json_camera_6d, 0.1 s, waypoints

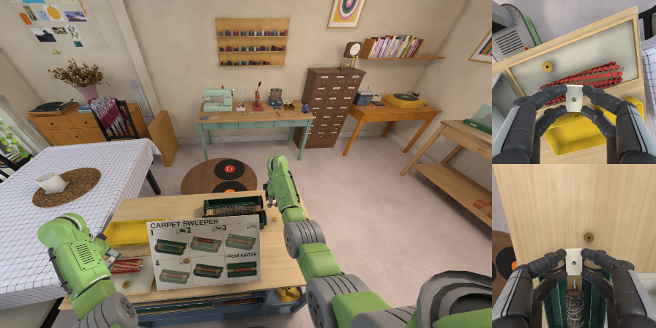R 134 196 861, 0 76 65, 10 65 -76, 21, tips 19 -19 146, 18 18 146, -18 19 147, -18 -18 146. L -538 382 647, 0 75 66, -96 -19 21, 21, tips 19 19 145, 18 -18 145, -18 -19 146, -18 19 145. Base. Camera 1703, 0 -76 -65
{"right": {"position": [0.134, 0.196, 0.861], "rotation": [0.995, -0.063, 0.077, 0.099, 0.646, -0.757], "gripper": 0.021, "thumb": [0.019, -0.019, 0.146], "index": [0.018, 0.018, 0.146], "middle": [-0.018, 0.019, 0.147], "ring": [-0.018, -0.018, 0.146]}, "left": {"position": [-0.538, 0.382, 0.647], "rotation": [-0.285, 0.630, -0.723, -0.958, -0.190, 0.213], "gripper": 0.021, "thumb": [0.019, 0.019, 0.145], "index": [0.018, -0.018, 0.145], "middle": [-0.018, -0.019, 0.146], "ring": [-0.018, 0.019, 0.145]}, "base": [0.000, 0.000, 0.000]}

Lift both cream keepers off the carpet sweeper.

{"right": {"position": [0.157, 0.195, 0.864], "rotation": [0.995, -0.064, 0.076, 0.099, 0.649, -0.754], "gripper": 0.006, "thumb": [0.019, -0.010, 0.143], "index": [0.018, 0.005, 0.141], "middle": [-0.018, 0.003, 0.141], "ring": [-0.018, -0.003, 0.141]}, "left": {"position": [-0.548, 0.458, 0.637], "rotation": [-0.003, 0.650, -0.760, -1.000, -0.005, 0.000], "gripper": 0.007, "thumb": [0.019, 0.013, 0.144], "index": [0.018, -0.007, 0.141], "middle": [-0.018, -0.007, 0.142], "ring": [-0.018, 0.007, 0.141]}, "base": [0.000, 0.000, -0.001]}
